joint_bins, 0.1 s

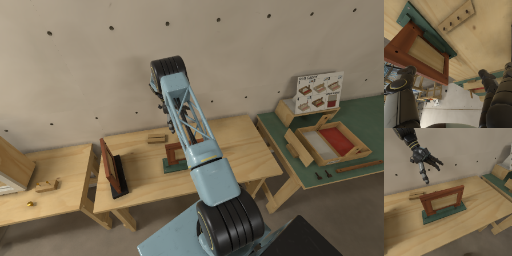R joints 14 67 -2 67 -19 71 59, 746 -275 295, -45 -22 -86, 44 -90 0, 152, tips 0 -89 177, 30 125 157, 0 86 178, -30 124 157. Torso joints 849. Camera 4 157 1179, 54 -39 -74, -59 -81 0

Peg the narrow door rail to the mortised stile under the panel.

128 131 128 127 128 126 129 225 128 131 128 128 128 128 128 125 128 128 128 128 128
